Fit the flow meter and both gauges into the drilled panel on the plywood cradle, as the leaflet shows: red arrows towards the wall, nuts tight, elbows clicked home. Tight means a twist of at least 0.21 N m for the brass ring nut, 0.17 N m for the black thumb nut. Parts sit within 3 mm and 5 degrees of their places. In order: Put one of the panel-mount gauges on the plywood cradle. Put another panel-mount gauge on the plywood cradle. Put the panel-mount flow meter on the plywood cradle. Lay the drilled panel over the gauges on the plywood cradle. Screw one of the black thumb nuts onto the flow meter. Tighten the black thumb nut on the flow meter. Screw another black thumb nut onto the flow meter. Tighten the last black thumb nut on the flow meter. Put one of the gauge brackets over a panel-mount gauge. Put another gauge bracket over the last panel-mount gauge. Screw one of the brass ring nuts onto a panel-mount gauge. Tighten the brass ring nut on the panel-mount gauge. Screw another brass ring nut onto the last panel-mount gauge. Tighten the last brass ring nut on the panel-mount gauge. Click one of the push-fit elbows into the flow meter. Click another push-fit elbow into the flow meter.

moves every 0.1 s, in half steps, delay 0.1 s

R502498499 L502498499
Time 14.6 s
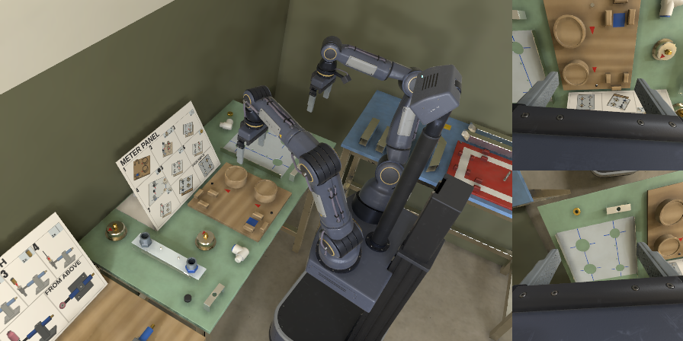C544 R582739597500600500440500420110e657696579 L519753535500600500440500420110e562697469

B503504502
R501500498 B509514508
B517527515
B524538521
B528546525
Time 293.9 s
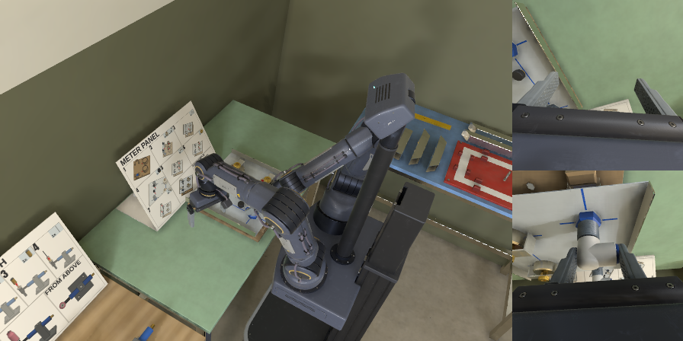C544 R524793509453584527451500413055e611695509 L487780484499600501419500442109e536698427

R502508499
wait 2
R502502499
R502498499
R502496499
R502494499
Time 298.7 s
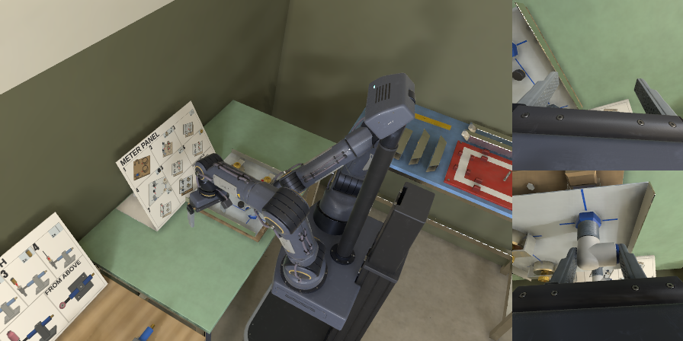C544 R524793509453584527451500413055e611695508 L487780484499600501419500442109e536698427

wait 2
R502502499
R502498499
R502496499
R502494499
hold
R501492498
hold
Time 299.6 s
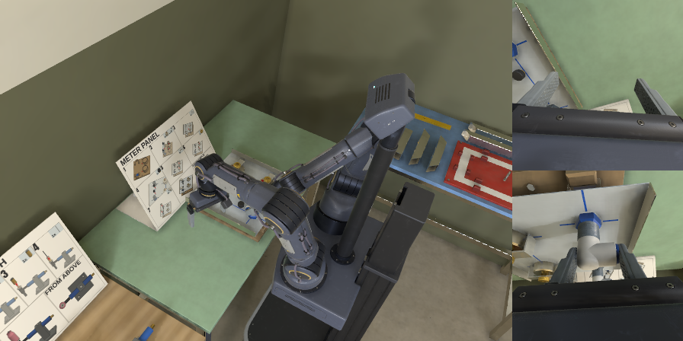C544 R524793509453584527451500413055e611695509 L487780484499600501419500442109e536698427

hold
hold
R502490499
R502482499
R502474499
R502470499
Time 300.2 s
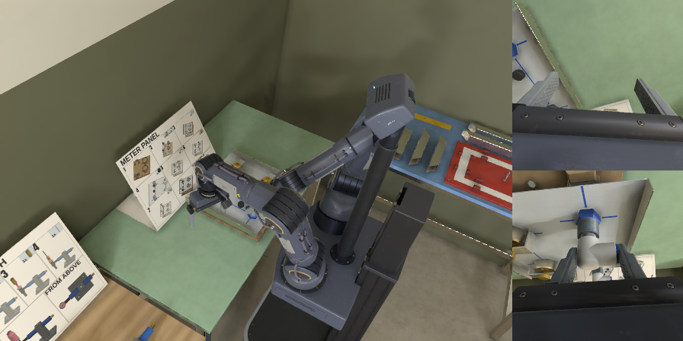C544 R524790509453584527450500413055e613694512 L487780484499600501419500442109e536698427

R502474501
R502480501
R502488501
hold
hold
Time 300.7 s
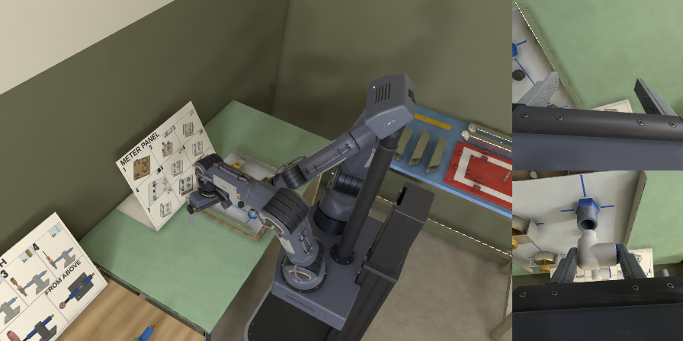C544 R524785509452584527451500413055e614693515 L487780484499600501419500442109e536698427

hold
hold
hold
R504500501
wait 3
R502502501
R502506501
R502510501
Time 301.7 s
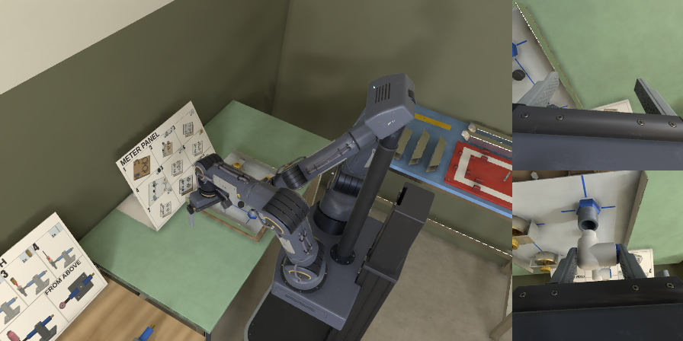C544 R524785509452584527451500413055e614693514 L487780484499600501419500442109e536698427

R502510501
R502510501
R502510501
R502510499
R502510499
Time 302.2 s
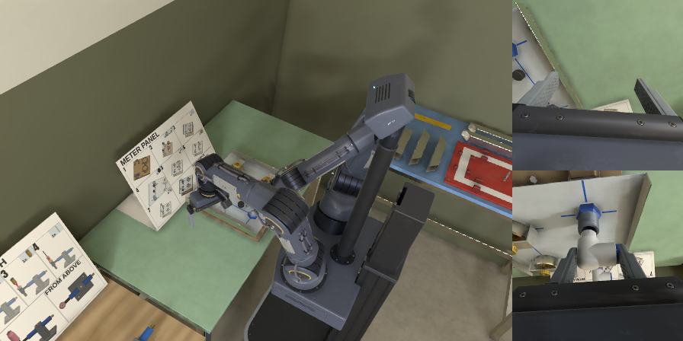C544 R524788509452584527451499413055e613694512 L487780484499600501419500442109e536698427

R504512501
R504512501
R502510501
R502510501
R502510501
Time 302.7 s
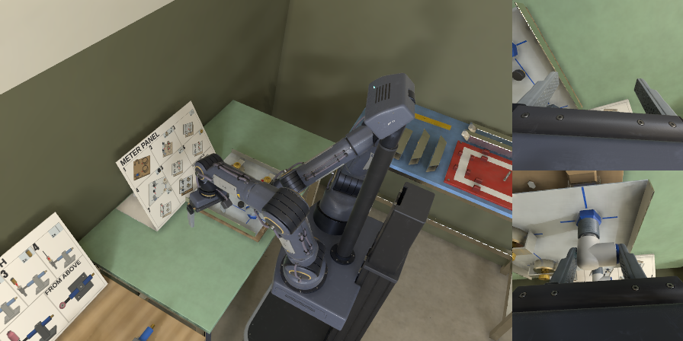C544 R524791509452584527451500413055e612695510 L487780484499600501419500442109e536698427

R502510499
R502510499
R502508501
R502508501
hold
R502500501500500500500
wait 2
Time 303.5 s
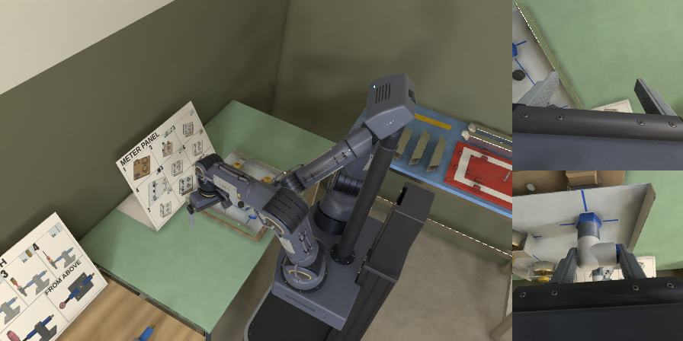C544 R524793509452584527451500413055e611695509 L487780484499600501419500442109e536698427

hold
hold
hold
R502498501
hold
R502496501
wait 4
R502494501
hold
hold
R502498499
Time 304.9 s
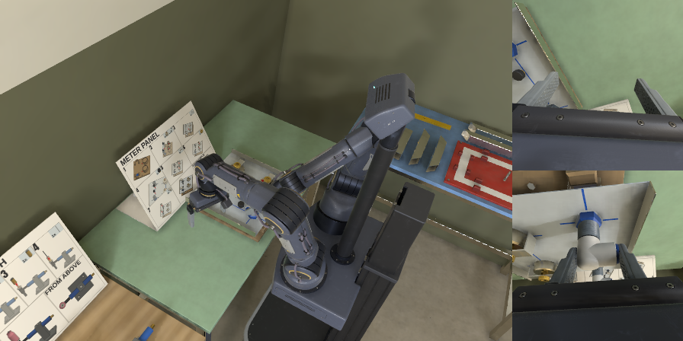C544 R524792509452584527451500413055e612695509 L487780484499600501419500442109e536698427

hold
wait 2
R502490501
R502482501
R502474501
R502470501
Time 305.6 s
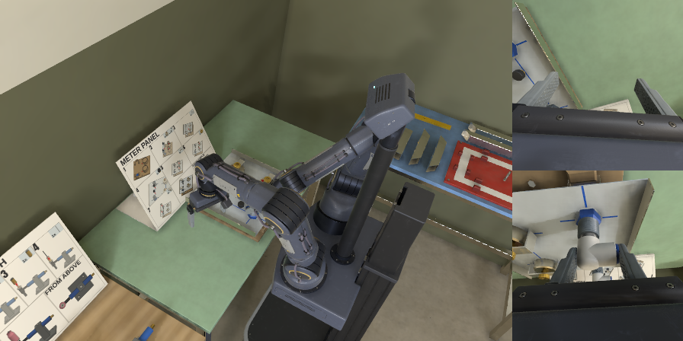C544 R524790509452584527451500413055e612694511 L487780484499600501419500442109e536698427

R502474501
R502480501
hold
hold
hold
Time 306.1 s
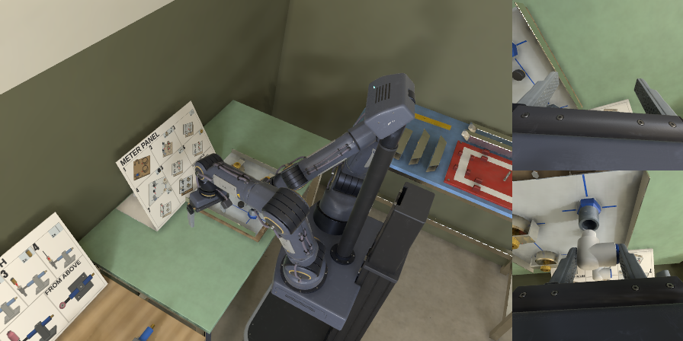C544 R524785509452584527451500413055e614693514 L487780484499600501419500442109e536698427

R502500499
R502506499
R502510499
R502512501
R502510501
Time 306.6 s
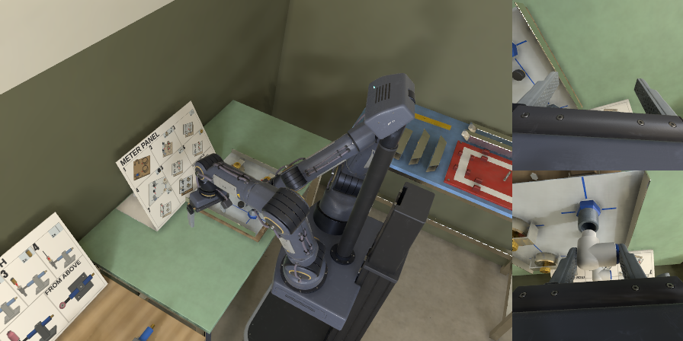C544 R524787509452584527451500413055e613694513 L487780484499600501419500442109e536698427

R502510501
R502510499
R502512499
R502510501
R502510501498500501500
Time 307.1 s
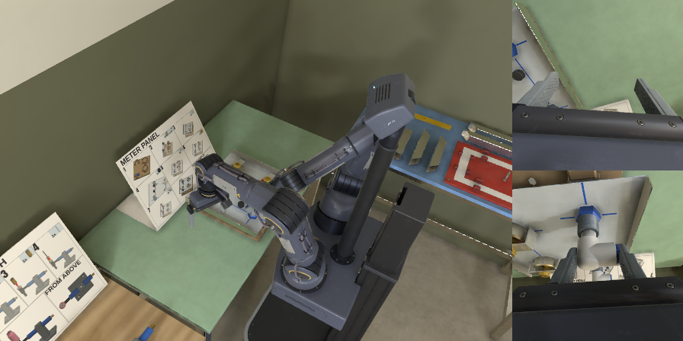C544 R524790509453584527451500413055e612694511 L487780484499600501419500442109e536698427

R501512502
R502510501
R502510501
R502510499
R502510499
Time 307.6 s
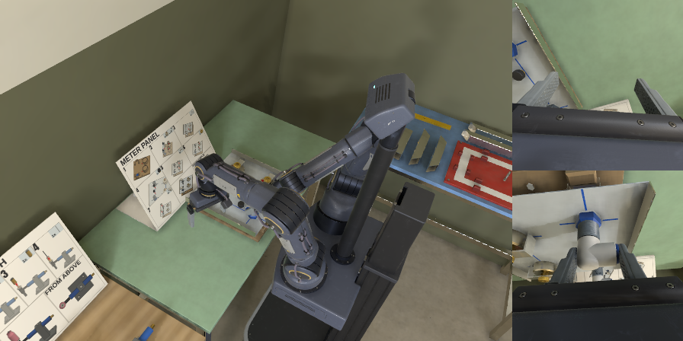C544 R524793509452584527451500413056e611695509 L487780484499600501419500442109e536698427

R501508502
hold
R501500502
hold
R501500502500500500500
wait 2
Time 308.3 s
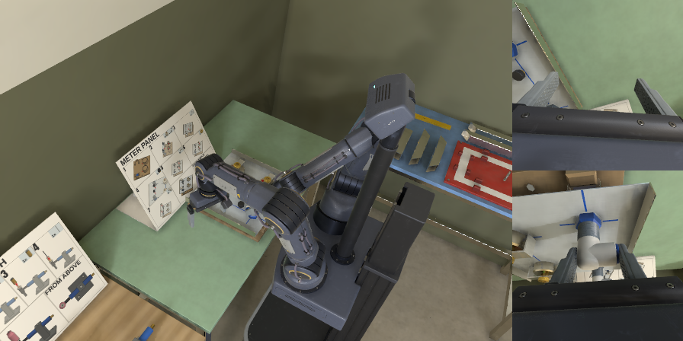C544 R524793509453584527451500413055e611695509 L487780484499600501419500442109e536698427

hold
R501498502
hold
R501496502
hold
hold
hold
hold
R502498501
hold
hold
hold
R502498501500500500519
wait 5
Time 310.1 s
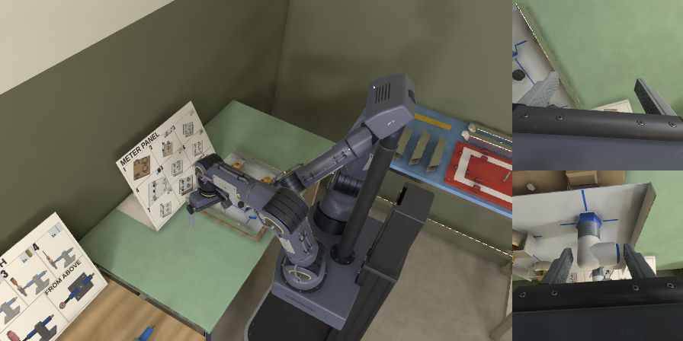C544 R524793509453584527451500413074e611695509 L487780484499600501419500442109e536698427

R506492498
R516472491
R527452487499500498500
R535442491496498493500
R535438506492498488535
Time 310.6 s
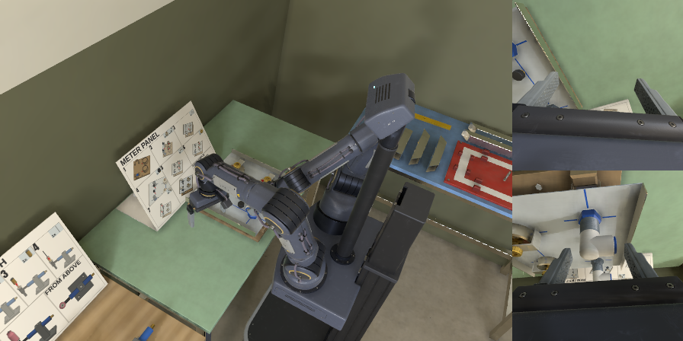C544 R528786507453585526451500413074e615694514 L487780484499600501419500442109e536698427

R537424526490498480500
R534418550489496476500
R527420573487496473500
R517430589487496473500
R508442594487496473500
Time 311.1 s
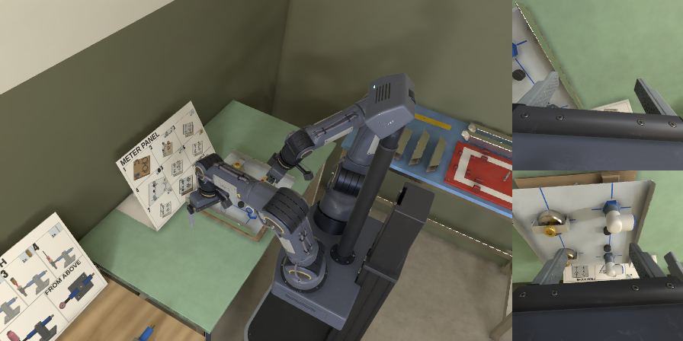C544 R536764521473595514454500411103e622692544 L487780484499600501419500442109e536698427

R504456589489498476500
R501472573490498482500
R502486547495498489500
R503494522
hold
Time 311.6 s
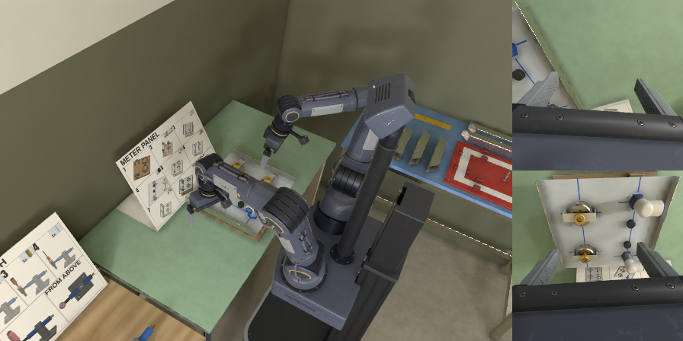C544 R536758537486599506456499410109e621692549 L487780484499600501419500442109e536698427

hold
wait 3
R501498498
hold
hold
hold
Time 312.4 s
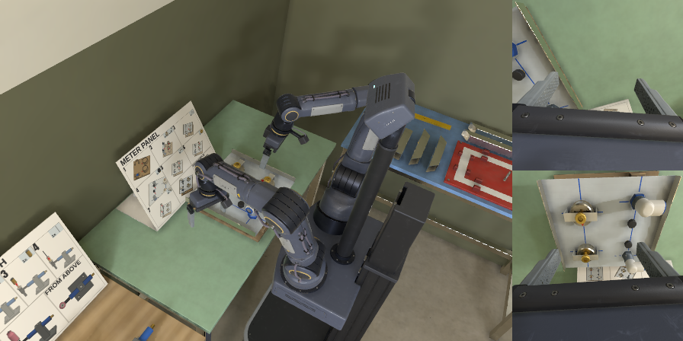C544 R536758537486599507456500410109e621692549 L487780484499600501419500442109e536698427

hold
hold
hold
hold
hold
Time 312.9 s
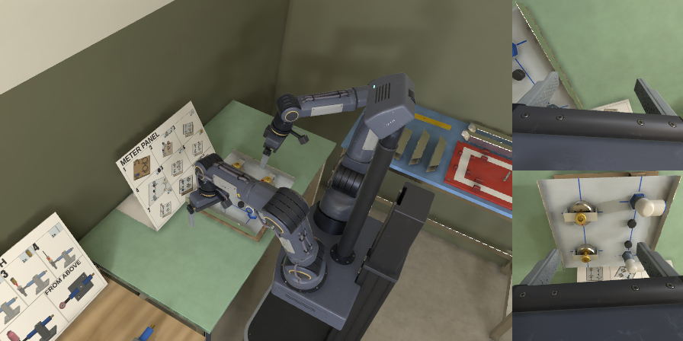C544 R536758537486599507456500410109e621692549 L487780484499600501419500442109e536698427

hold
hold
hold
hold
hold
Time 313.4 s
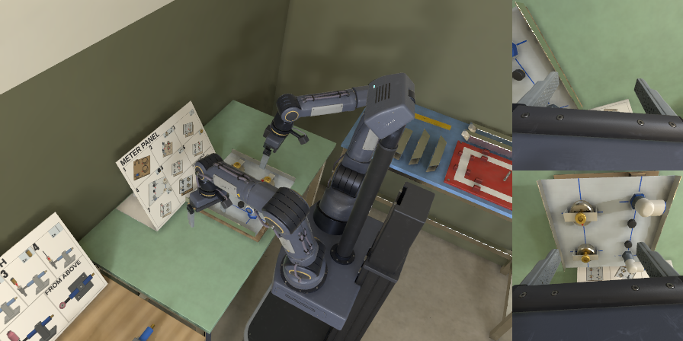C544 R536758537486599507456500410109e621692549 L487780484499600501419500442109e536698427

done
